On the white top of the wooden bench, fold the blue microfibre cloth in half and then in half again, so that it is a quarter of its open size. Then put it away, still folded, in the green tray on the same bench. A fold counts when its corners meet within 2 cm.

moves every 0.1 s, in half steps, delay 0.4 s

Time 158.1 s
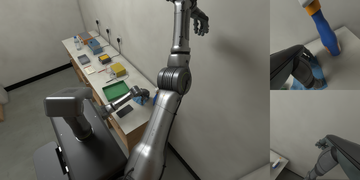C548 R565603430500600500583500556114t518487647i525624648m505625649r485625645l467623622e535608353 L516793477500600500440500420054t517493648i517394649m508448587r488452577l474453570e426758416

L497470496
L498468498
L500476498500500498500t500505500i500496500m500500501r500500502l500500501
Lt500508500i500493500
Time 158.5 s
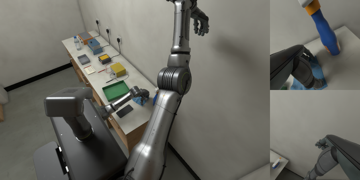C548 R565603430500600500583500556114t518487647i525624648m505625649r485625645l467623622e535608354 L516793476500600500441500420055t517493648i518394649m508448587r488452577l474453570e426758416

Lt500509500i500492500
hold
Lt501502500
L496490500t501496500i501504500
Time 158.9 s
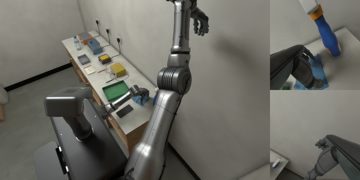C548 R565603430500600500583500556114t518487647i525624648m505625649r485625645l467623622e535608354 L515789476500600500441500419058t517496648i517392649m508448587r488452578l474453570e425758418

L487476504t500492500i500508500
L481464510t500490500i500510500
L474458515t500490500i500510500
L469458518t500490500i500510500
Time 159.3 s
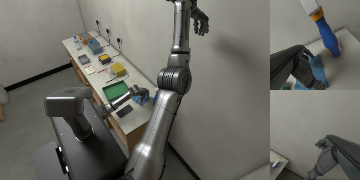C548 R565603430500600500583500556114t518487647i525624648m505625649r485625645l467623622e535608354 L515789476500600500441500419067t518502648i518387649m508448588r488452579l474453570e425758418

L467460520t500490500i500511500
L465464522t500491500i500511500
L463466522t500492500i500504500
L461470523t500498500i500503500
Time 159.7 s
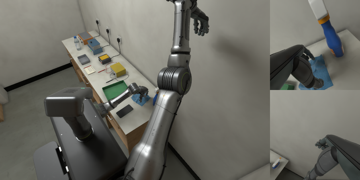C548 R565603430500600500583500556114t518487647i525624648m505625649r485625645l467623622e535608353 L512783479500600500441500419048t518490648i518400649m508448588r488452579l474453570e422756422

L459470525502500500500t500497500
L465476520i500505499
L478482511t501491498i501511498m500500498r500500497l501500498
Lt500499500i500501500m500500501r500501500l501500500
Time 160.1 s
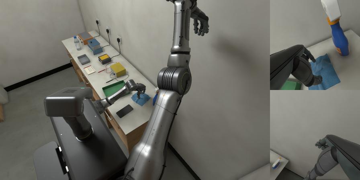C548 R565603430500600500583500556114t518487647i525624648m505625649r485625645l467623622e535608353 L507779482500600500441500419034t518481648i518409649m508448588r488452579l474453570e417753427

Li500496501r500500501
hold
Li500498500
L500502500t500497500i500503500
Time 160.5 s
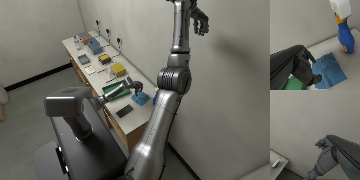C548 R565603430500600500583500556114t518487647i525624648m505625649r485625645l467623622e535608353 L502775485500600501441501419025t518475647i518416648m508448587r488452577l475453569e411750432

L510526503500508500500t500495499i500504499m500500499
L519554508500518500500t501487498i501512498m500500497r500500497l500500498
L523578509500520500500t500498500i500502500m499500500r499500500l500500501
L519588506500518498500t500494499i500506499m500500499r500500499l500500499
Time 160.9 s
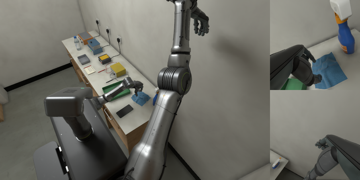C548 R566603430500600500583500556114t518487647i525624648m505625649r485625645l467623622e535608353 L502775485500600501441501419030t518478648i518411649m508448589r488452579l475453570e411750432

L512574501t499505501i499496501m500500502r500500501l500500501
L504552500m500500501
L500528498
L499516496t500502500
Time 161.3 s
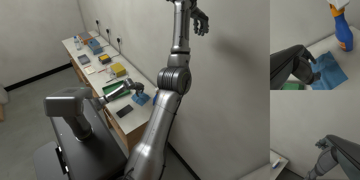C548 R565603430500600500583500556114t518487647i525624648m505625649r485625645l467623622e535608353 L505786487500600500434500425020t518470647i519418649m507448587r488452578l475453570e413751430

hold
L500502498500500500500
Li500499500
hold
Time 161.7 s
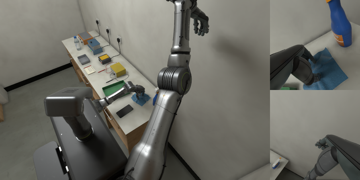C548 R565603430500600500583500556114t518487647i525624648m505625649r485625645l467623622e535608353 L506793488501600500432501427024t517474648i518415649m507448588r488452578l475453570e413753427

Lt501500500
hold
Lt501497500i500503500
Lt501496500i500504500
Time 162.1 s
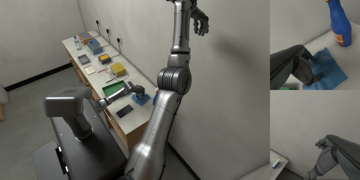C548 R565603430500600500583500556114t518487647i525624648m505625649r485625645l467623622e535608353 L506793488501600500432501427025t517474648i518415649m507448588r488452578l475453570e413753427

Lt501496500
Lt500496500i499505500
hold
Lt500497500i500505500
Lt500497500i500506500
Lt500496500
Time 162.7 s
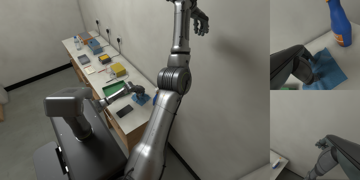C548 R565603430500600500583500556114t518487647i525624648m505625649r485625645l467623622e535608353 L506793488501600500432501427020t518471648i518418649m507448588r488452578l475453570e413753428

Lt500496500i501506500
Lt500496500i501506500
Lt500496500i501507500
L497502496t500496500i501507499
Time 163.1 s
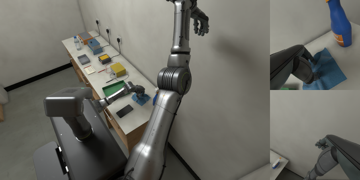C548 R565603430500600500583500556114t518487647i525624648m505625649r485625645l467623622e535608353 L506793488501600501432501427014t518467648i518423650m507448588r488452578l475453570e413753428

Lt500496500i501507499
Lt500496500i501506500
Lt500496500
Lt500496500i500505500
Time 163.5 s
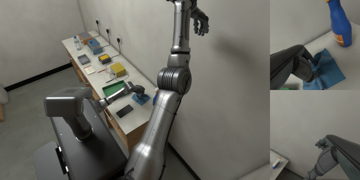C548 R565603430500600500583500556114t518487647i525624648m505625649r485625645l467623622e535608353 L506793488501600501432501427005t518462648i519430650m507448588r488452578l475453570e413753427

Lt500496500i501506499
Lt500496500i501507499
Lt500495500
Lt500495500i501505499
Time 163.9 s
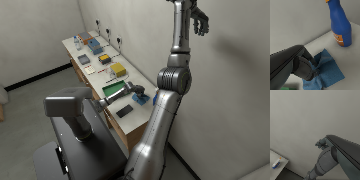C548 R565603430500600500583500556114t518487647i525624648m505625649r485625645l467623622e535608353 L506793488501600501432501427000t518458648i520435650m507448588r488452578l475453570e413753427

Lt500493498i501508498
Lt502479492i504521491m500500497r500500497l500500498
Lt504467485i506534483m500500496l501500497
Lt505462482i508537480r500500496
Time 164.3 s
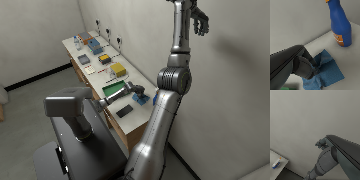C548 R565603430500600500583500556114t518487647i525624648m505625649r485625645l467623622e535608353 L506793488501600500432501427000t518456649i520438650m507448588r488452578l475453570e413753427

Lm500500496r500500497l501499497
Lm500500496r500500497l501499497
Lm500500496r500500497
Lm500500496r500499497l500500497
Lm500500496r500499497
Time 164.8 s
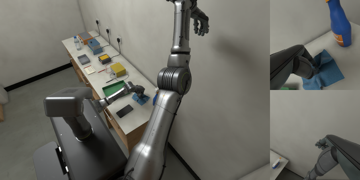C548 R565603430500600500583500556114t518487647i525624648m505625649r485625645l467623622e535608353 L506793488501600500432501427000t518455648i520439649m507448585r488452575l475453568e413753427

Lr500499497l500500497
Lt504464483m500500497
L498498498t503475489i505524488m500500501r500500501l500500501
L498492498t501498497i500498498m500500507r500502504l500500504
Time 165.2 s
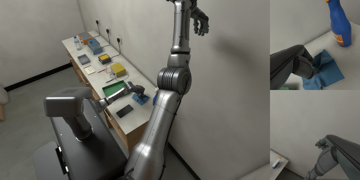C548 R565603430500600500583500556114t518487647i525624648m505625649r485625645l467623622e535608353 L506793488501600500432501427000t518455648i520439649m507448579r489452571l475452564e413753427

L498490498t500515500i498480500m500502509r499501508l500501504
L498484498t500519501i498477501m500501506l500501507
L500478498t500518501i498478500m500500503
L500470496t500507500i499492500m500500503r500500502l501501503
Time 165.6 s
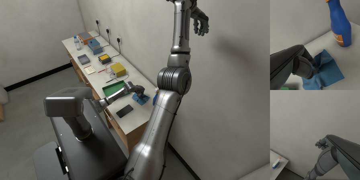C548 R565603430500600500583500556114t518487647i525624648m505625649r485625645l467623622e535608353 L506793488501600500432501427000t518455648i520439649m507448576r489451569l475452562e413753427

L507460489t500501500m500499503r500500502l501500501
L517456480i500502500
L532462470t500499500
L543474459
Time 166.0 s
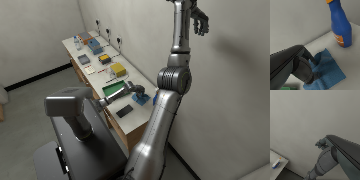C548 R565603430500600500583500556114t518487647i525624648m505625649r485625645l467623622e535608353 L506791488501600500432501427023t518473648i518415649m507449586r488452577l474453570e413752429

L552486452
L551492450
L537496462
hold
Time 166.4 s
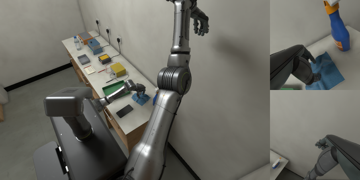C548 R565603430500600500583500556114t518487647i525624648m505625649r485625645l467623622e535608353 L509785485501600500432501427022t518473648i518416649m508449588r488452579l475453571e417753428

L507498491
hold
hold
hold
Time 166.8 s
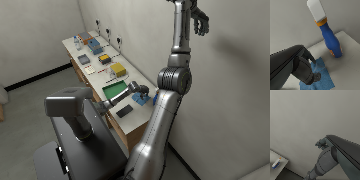C548 R566603430500600500583500556114t518487647i525624648m505625649r485625645l467623622e535608353 L516784479501600500432501427022t518472648i518416649m507449588r488452579l475453571e423755424

L501522494500502500500
L501546490502504500500
L499554490
L501542494
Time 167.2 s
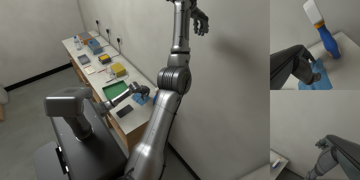C548 R565603430500600500583500556114t518487647i525624648m505625649r485625645l467623622e535608354 L517784478501600500432501427022t518472648i518416649m507449588r488452579l475453571e424755423

L500524496500502500500
L500514498
hold
hold
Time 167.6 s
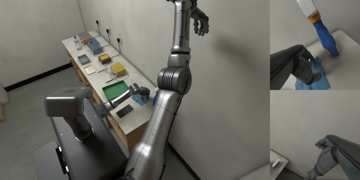C548 R566603430500600500583500556114t518487647i525624648m505625649r485625645l467623622e535608353 L517790477500600501431501428022t518472648i518416649m507449588r488452579l475453571e424756420

L498502498
hold
hold
Lt500497500i500503500
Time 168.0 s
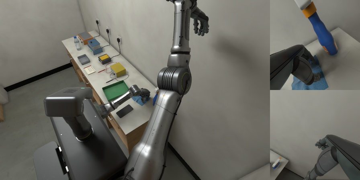C548 R565603430500600500583500556114t518487647i525624648m505625649r485625645l467623622e535608354 L517793477500600500430501428022t518472648i518416649m507449588r488452579l475453571e424757419

Lt500496500i500504500
Li500504500
Lt500495500i500505500
Li500505500
Lt500496500i500505500
Lt500496500i500505500
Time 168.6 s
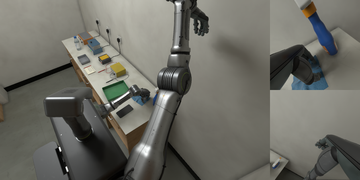C548 R565603430500600500583500556114t518487647i525624648m505625649r485625645l467623622e535608354 L517793477500600500430501428019t518470648i518418649m508449588r488452579l475453571e424757419

Lt500496500i500505500
Lt500496500i500505500
Lt500495500i500506500
Lt500495500i501506500
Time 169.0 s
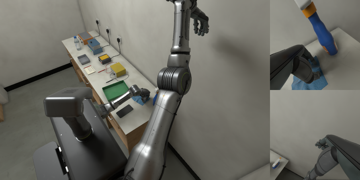C548 R565603430500600500583500556114t518487647i525624648m505625649r485625645l467623622e535608354 L517793477500600501430501428013t518467648i518423649m508449588r488452579l475453571e424757419

Lt500495500i501506500
Lt500495500
Lt501494498i501507498
Lt502482494i503519493m500500497r500499497l500500498
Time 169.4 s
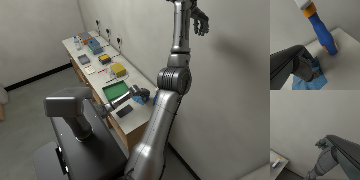C548 R565603430500600500583500556114t518487647i525624648m505625649r485625645l467623622e535608354 L517793477501600501430501428005t518462648i518428650m508448588r488452579l475453571e424757419

Lt502477491i504525490m500500496r500500496l501500497
Lt502482493i504519492
Lt501484494i502516493m500500496r500500497l501499497
Lt499487496i498512495m500500496r500500497l501499497
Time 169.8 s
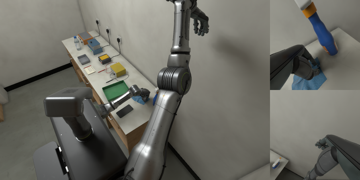C548 R565603430500600500583500556114t518487647i525624648m505625649r485625645l467623622e535608354 L517793477501600501430501428000t518455647i520435649m507448588r488452579l475453571e424757419

Lt498490497i497509496m500500496r500500497
Lt501493498i501507498m500500496r500499497l500500497
Lt501495498i501505498m500500496r500499497
Lt501496499i501504499
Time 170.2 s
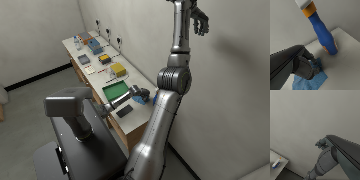C548 R565603430500600500583500556114t518487647i525624648m505625649r485625645l467623622e535608353 L517793477501600501430501428000t519454647i522437649m507448583r488452574l475453567e424757419

L498496498t501501500i500498500m500500501r500500501l500500501
L499492496t500511501i498487501m500502505r500500502l501501504
L499490496t500517501i498480501m500500509r500501507l500501504
L498486498t500516500i498480500
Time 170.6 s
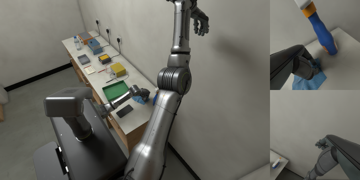C548 R565603430500600500583500556114t518487647i525624648m505625649r485625645l467623622e535608353 L517793477501600501430501428000t518455647i520437649m508448577r488452570l475452563e424757419

L498478498t500509500i499489500r500500505l500500502
L498468498m500500503l500500502
L496458501m500500502
L489450509l500500502
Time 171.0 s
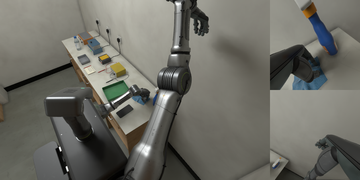C548 R565603430500600500583500556114t518487647i525624648m505625649r485625645l467623622e535608354 L517792477500600500430500428018t518470648i518419649m508449586r489453576l474453567e424757419

L475456523l501500502
L461468535
L452482544500502500500
L448490548
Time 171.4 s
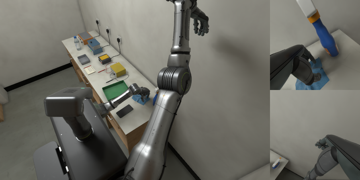C548 R565603430500600500583500556114t518487647i525624648m505625649r485625645l467623622e535608353 L517787478500600501430501428023t518473648i518415649m508449588r489452578l474454570e424756422

L448494548
L448496548
L448496548
L450496546500502500500
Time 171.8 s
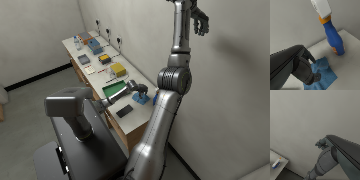C548 R565603430500600500583500556114t518487647i525624648m505625649r485625645l467623622e535608353 L511783483500600501430501429023t518473648i518415649m508448588r489452578l475454571e419753427

L464496532
hold
L491498505
hold
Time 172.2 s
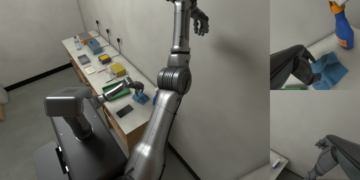C548 R565603430500600500583500556114t518487647i525624648m505625649r485625645l467623622e535608353 L502783492500600500429500429023t518473648i518415649m508448588r489452578l475454571e408747436

hold
hold
L500528498
L500554498
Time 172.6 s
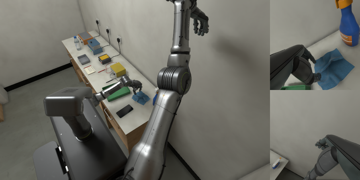C548 R565603430500600500583500556114t518487647i525624648m505625649r485625645l467623622e535608353 L499783495500600500429500430023t518473648i518415649m508448588r489452578l475454571e405746437

L500562496500498498500
L500546498
L500526498
L498514498502500500500
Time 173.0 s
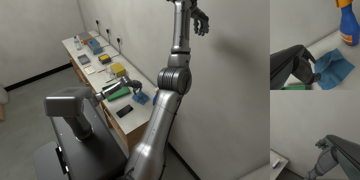C548 R565603430500600500583500556114t518487647i525624648m505625649r485625645l467623622e535608353 L499786495500600500429500430023t518473648i518415649m508448588r489452578l475454571e406747436

hold
hold
L498502498
hold
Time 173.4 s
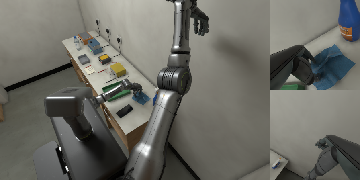C548 R565603430500600500583500556114t518487647i525624648m505625649r485625645l467623622e535608353 L499793495501600500430501429023t518473648i518415649m508448588r489452578l475454571e406749433

hold
Lt500497500i500505500
Lt500495500i500506500
Li500506500
Lt500496500i500507500
Lt500496500i500507500
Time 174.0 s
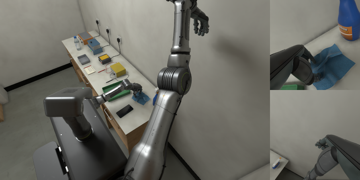C548 R565603430500600500583500556114t518487647i525624648m505625649r485625645l467623622e535608353 L499793495501600501429501429023t518473648i518415649m508448588r489452578l475454571e407749433

Lt500496500i501507500
Lt500496500i501507499
Lt500496500i501507499
Lt500496500i501506500
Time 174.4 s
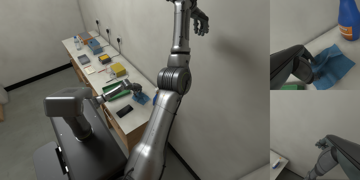C548 R565603430500600500583500556114t518487647i525624648m505625649r485625645l467623622e535608353 L499793495501600501429501429015t518468648i518422650m508448588r489452578l475454571e407749433

Lt500495500i500504500
Lt500495500
Lt500495500
Lt500494500
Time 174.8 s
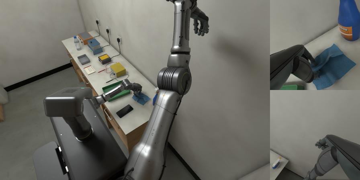C548 R565603430500600500583500556114t518487647i525624648m505625649r485625645l467623622e535608353 L499793495501600501429501429007t518464648i519430649m508448588r489452578l475454571e406749433

L498502498t501493498i501507498
Lt502482493i503519493m500500497r500500497l500500497
Lt503476490i505525489m500500496r500500496
Lt502481493i504519492l501500497
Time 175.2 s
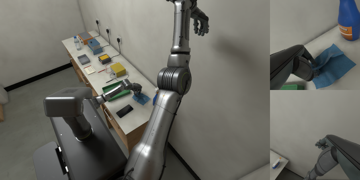C548 R565603430500600500583500556114t518487647i525624648m505625649r485625645l467623622e535608353 L499793495501600501429501429001t518460648i519433649m508448588r489452578l475454571e407749433

Lt502483494i503517493m500500496r500500497l501499497
Lt501484495i501515494m500500496r500500497l501499497
Lt499487496i496512495m500500496r500500497l500499497
Lt501489497i500511496m500500496r499500497l500500497
